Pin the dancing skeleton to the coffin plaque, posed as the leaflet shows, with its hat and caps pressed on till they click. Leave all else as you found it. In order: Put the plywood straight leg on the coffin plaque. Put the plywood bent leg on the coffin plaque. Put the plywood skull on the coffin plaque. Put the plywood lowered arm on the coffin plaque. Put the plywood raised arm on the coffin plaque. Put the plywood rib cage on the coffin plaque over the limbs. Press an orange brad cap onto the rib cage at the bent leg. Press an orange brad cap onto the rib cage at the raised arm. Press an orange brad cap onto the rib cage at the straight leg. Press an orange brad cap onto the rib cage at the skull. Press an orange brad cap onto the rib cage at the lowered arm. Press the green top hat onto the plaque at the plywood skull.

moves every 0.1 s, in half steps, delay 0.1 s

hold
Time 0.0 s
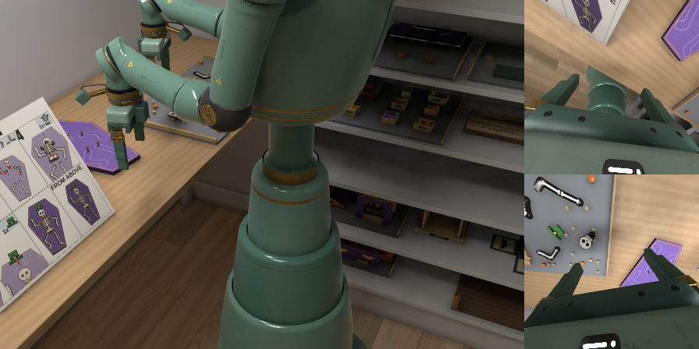C534 R432678621500600498488498401110e499627593 L429681536500600499514501599110e484626490

R500498500
hold
R500500500
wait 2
R514498501500496500500
R533500501503492500500e533512501
R561500500504488499500e564516503
R588500498506482498500e592514508
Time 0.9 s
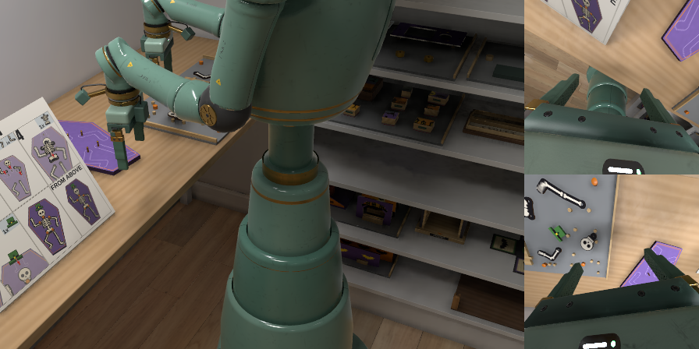C534 R435679621500600499490499400110e502628593 L429681536500600499514501599110e484627490

R614500497507474499500e617506504
R629502497509470498500e631496495
R636502496507470496500e634482484
R636502496509470495500e634468477
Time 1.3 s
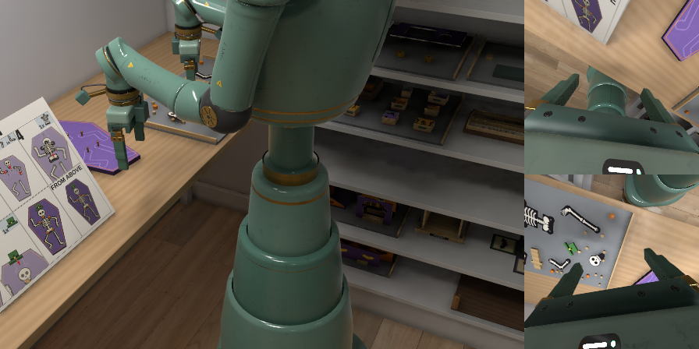C534 R457679620501600504507504400110e526630593 L429681536500600499514501599110e484627490

R635502497509470495500e631454474
R633502498508470493500e625442474
R636500501508470493500e621428472
R633504501508470493500e611420470
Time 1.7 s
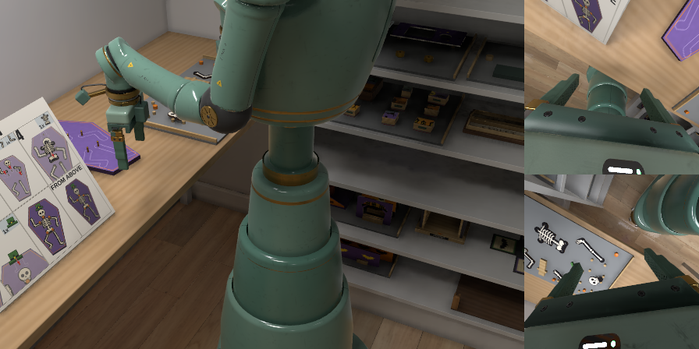C534 R486679619502599511529510405110e553621588 L429681536500600499514501599110e484627490

R613538500509472492500e580432470
R587578499509472492500e548456488
R562606499508472493500e520484504
R551618501508470493500e498504507
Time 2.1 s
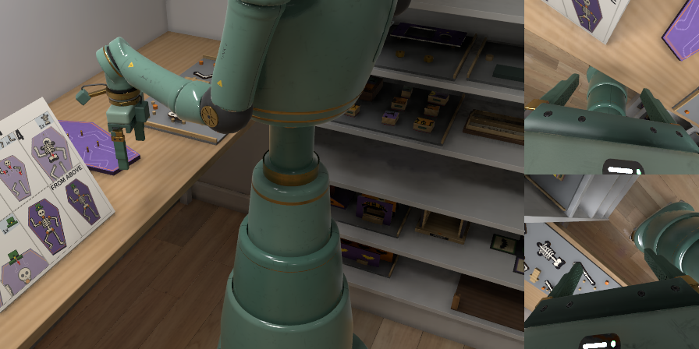C534 R510687619504598518550513414110e571607583 L429681536500600499514501599110e484627490

R549618502509470492500e485516507
R552612500509472492500e480518507
R561592497508474493500
R565572496506478495500
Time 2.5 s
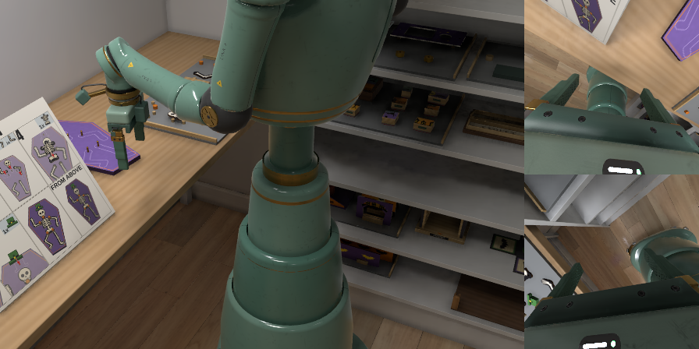C534 R522712619505597525567515428110e569610585 L429681536500600499514501599110e484627490

R554544498505484496500
R537524500502490496500
R518508500
R506502500
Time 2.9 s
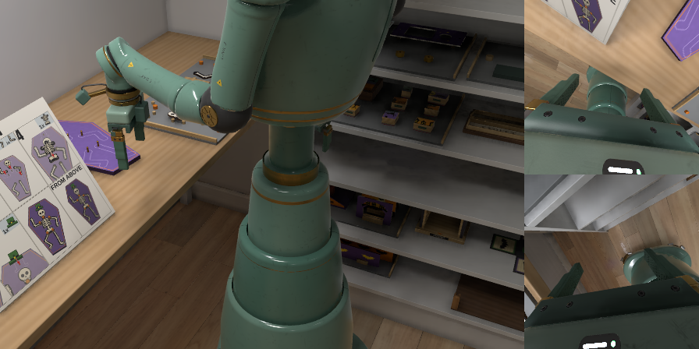C534 R533723619505596528577514437110e567610585 L429681536500600499514501599110e484627490

hold
hold
R500502503
hold
R500502500
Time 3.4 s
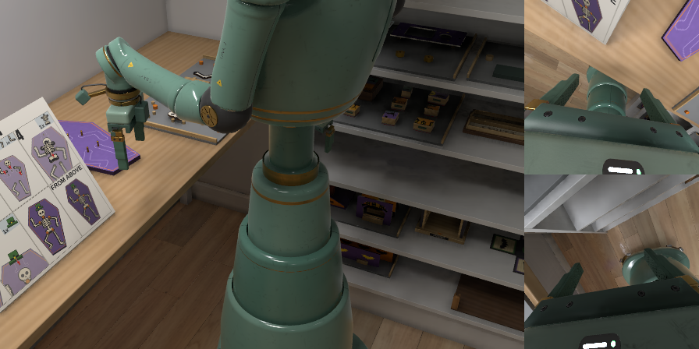C534 R534724619505596528577514438110e567610585 L429681536500600499514501599110e484627490

hold
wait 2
L498498501
L494494508503502503500
L486484520505508506500e483500493
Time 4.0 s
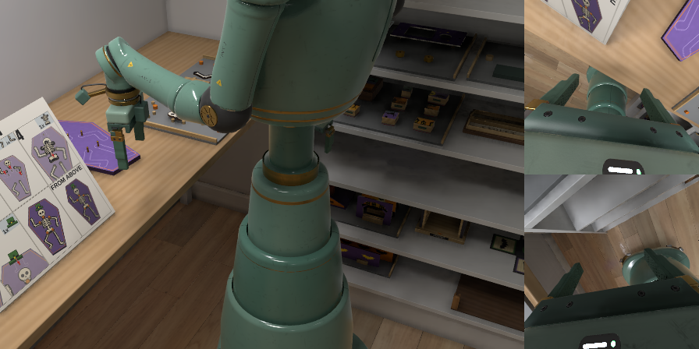C534 R534724619505596528577514437110e567611585 L429681537500600499514501599110e484627490

L478474535508514512500e466496485
L472468548510520515500e452490478
L473462558513526518500e441484474
L479462558514532517500e430476468
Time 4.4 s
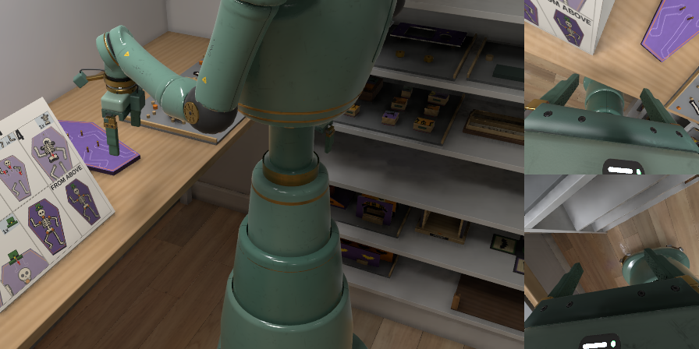C534 R534724619506596528577514437110e567611585 L424675545491599506526497597110e478626488

L489468552512534514500e422468462
L501480538509536511500e418460457
L510494518504536507500e418452452
L516508491498532501500e419444449
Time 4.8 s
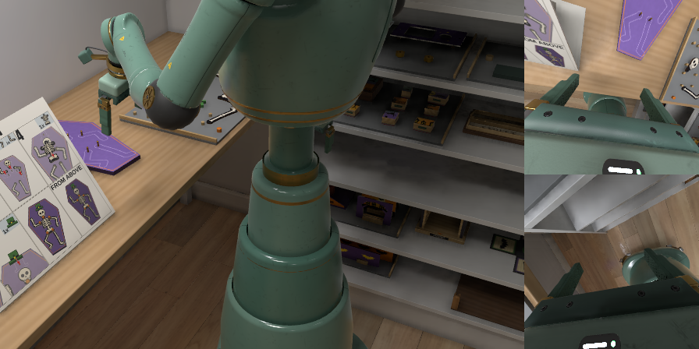C534 R534724619505596528577514437110e567611585 L422670555484597516549494587110e462620480

L515520463493528495500e425436446
L514530437489522491500e432432445
L510532417488514489500e440430446
L506532403487506488500e450432448
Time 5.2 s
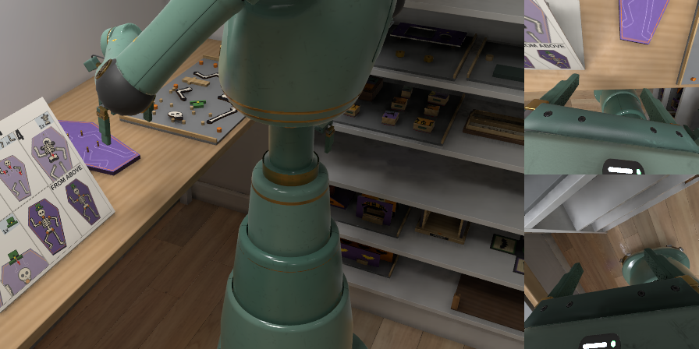C534 R534724619505596528577514437110e567611585 L425675546489599513564497577110e446607470

L502526401485500486500e461436455
L500522405487496488500e469442461
L499516416488494489500e477452467
L498510433491494492500e485464476
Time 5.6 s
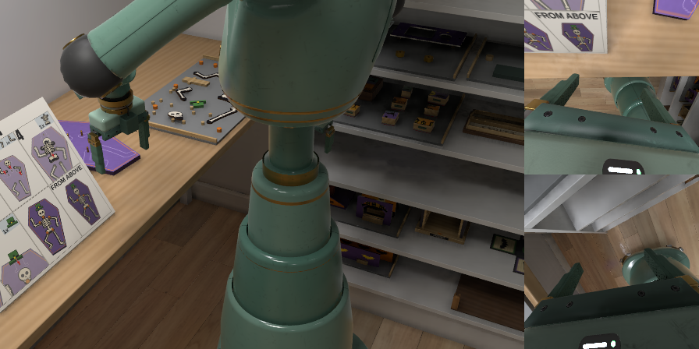C534 R534724619505596528577514437110e567611585 L426680526496600504564500577110e438594460

L499504456493496495500e490476485
L499500477
L502500493499498498500
hold
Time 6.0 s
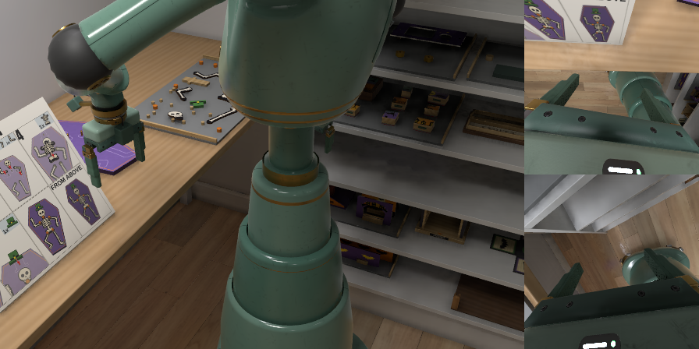C534 R534724619506596528577514437110e568611585 L425681518499600500562501579110e435588456

hold
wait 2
R500502500 L500498500
R501506502
R501510502e500510500 Le496502498
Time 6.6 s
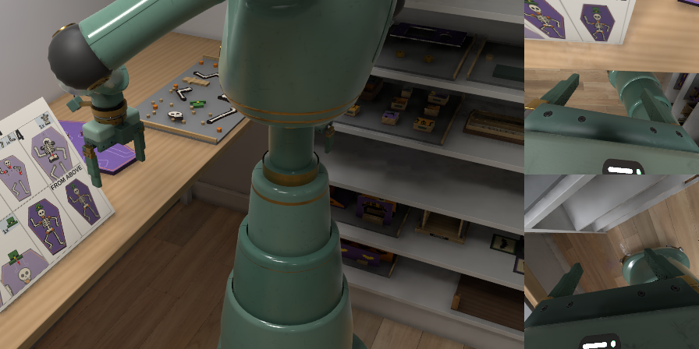C534 R534725619505596528577514437110e567611585 L426681518499600500561501579110e436588456

R500512500e503514500
R500514500e503516500 Le495508497
R500516500e500516500 Le495508497
R500520500e499520498 Le493510495
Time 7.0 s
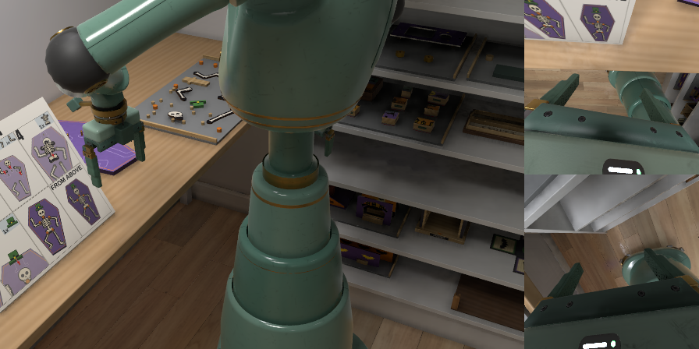C534 R534728619506596528577514437110e567614585 L426681518499600500561501579110e435589455

R502524499e499524498 L500498500e493512495
R500526500e500526500 Le492512494
R500530500e498528501 Le492514494
R500532500e498532501 Le492516494
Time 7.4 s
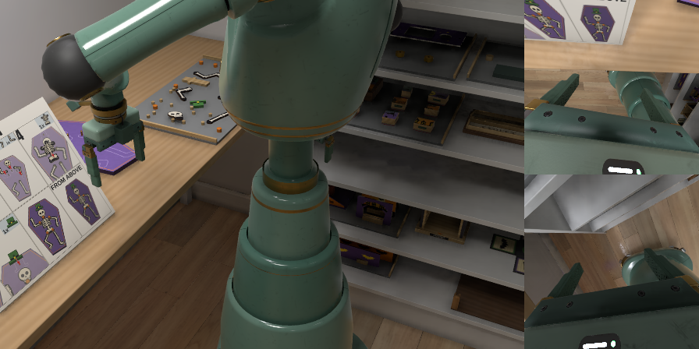C534 R534733619505596528577514437110e567618585 L425681518499600500561501579110e433591454

R500534500e500534500 Le489516494
R500536500e499536498 Le489516494
R502538499e497536500 Le489516494
R502540499e497538500 Le489518494
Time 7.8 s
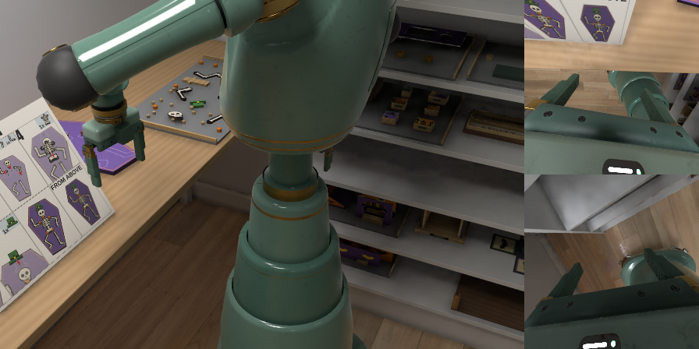C534 R534741619506596528577514437110e567626585 L425681518499600500561501579110e431595452

R500542500e497540500 Le489518494
R500542500e496542501 Le489518494
R500544500e494540500 Le488518495
R500546500e493542501 Le488518495
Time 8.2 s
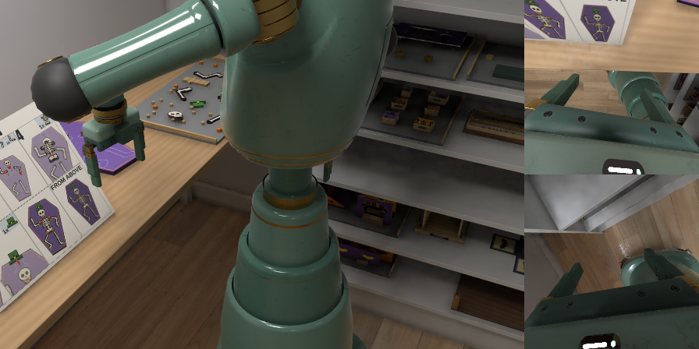C534 R534750619506596528577514438110e566634585 L425681518499600500561501579110e429598450

R500546500e493542501 Le488518495
R501546502e493542501 L500498500e489516496
R501546502e492542499 Le487516498
R500542500e494540500 Le487516498
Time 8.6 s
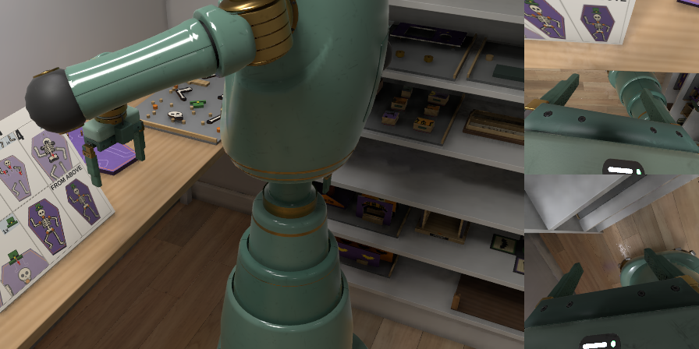C534 R534760620505596528577514437110e564643585 L425681518499600500561501579110e427602448

R500542497e494540500 Le487518498
R502544499e493540501 Le487516498
R500542500e493538501 Le487516498
R500538500e496538501 Le489516499
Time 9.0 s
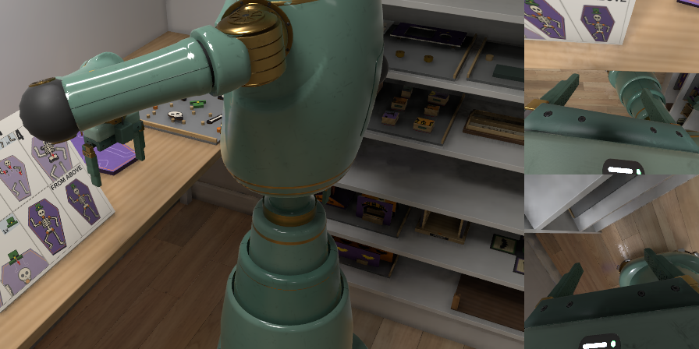C534 R534769619506596528577514437110e563652585 L425681518499600500561501579110e424606447

R500540500e494538500 Le486516499
R500542500e493540501 Le487514500
R500542500e493538501 Le487514500
R500540500e493538501 Le487514500
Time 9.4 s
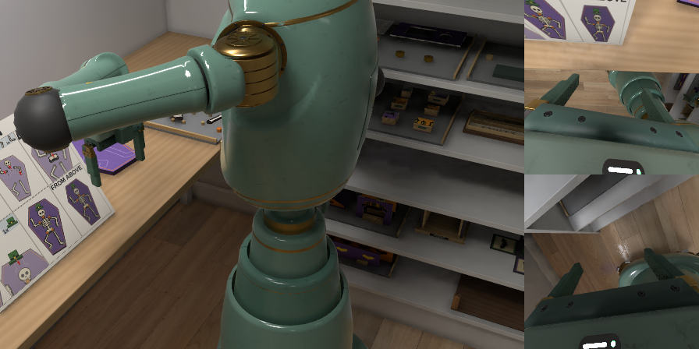C534 R534778619506596528577514437110e561660585 L425681518499600500561501579110e422609447

R500538500e494536500 L500502500e487514500
R500538500e494536500 Le487514500
R500536500e496534501 Le487514500
R500534500e497532500 Le487514500
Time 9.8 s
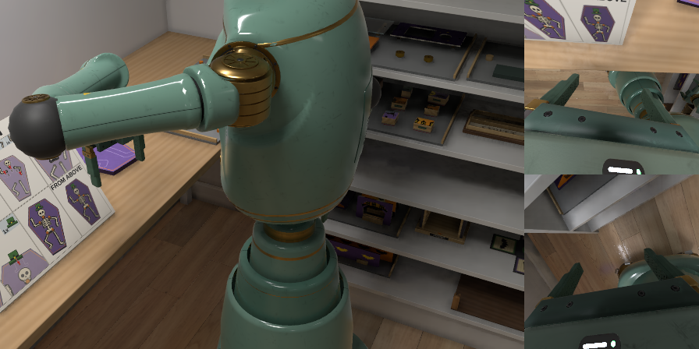C534 R534787619506596528577514437110e560668585 L425681518499600500561501579110e419612446

R500530500e494528500 Le490512501
R500528500e494526500 Le491510502
R500526500e493524501 Le493508501
R500524500e493522501 Le493508501
